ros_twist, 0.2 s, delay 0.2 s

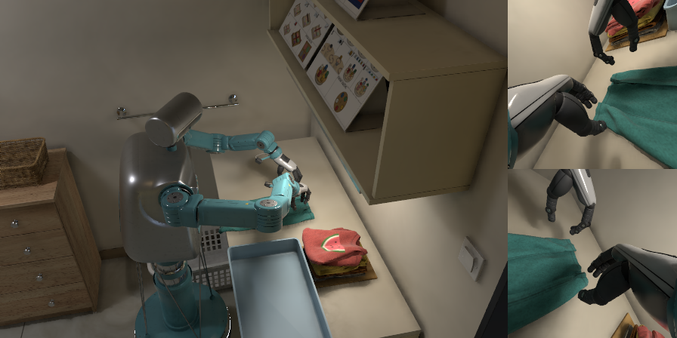R 567 -27 98, 6 4 -100, 82 57 7, 40, tips 15 19 124, 21 74 125, 4 74 125. L 566 125 96, 6 -4 -100, -83 56 -7, 40, tips 15 -20 124, 21 -74 126, 4 -74 125. Base. Camera 116 -1426 1378, 15 79 -60, 98 -21 -3

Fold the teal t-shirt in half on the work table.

right_twist: {linear: {x: 0.033, y: 0.017, z: -0.045}, angular: {x: -0.02, y: 0.04, z: -0.32}}
right_gripper: {position: 0.040}
right_thumb: {thumb_x: 0.000, thumb_y: 0.000, thumb_z: 0.000}
right_index: {index_x: 0.000, index_y: 0.000, index_z: 0.000}
right_middle: {middle_x: 0.000, middle_y: 0.000, middle_z: 0.000}
left_twist: {linear: {x: 0.034, y: 0.000, z: -0.043}, angular: {x: 0.03, y: 0.06, z: 0.33}}
left_gripper: {position: 0.040}
left_thumb: {thumb_x: 0.000, thumb_y: 0.000, thumb_z: 0.000}
left_index: {index_x: 0.000, index_y: 0.000, index_z: 0.000}
left_middle: {middle_x: 0.000, middle_y: 0.000, middle_z: 0.000}
cmd_vel: {linear: {x: 0.000, y: 0.000}, angular: {z: 0.00}}
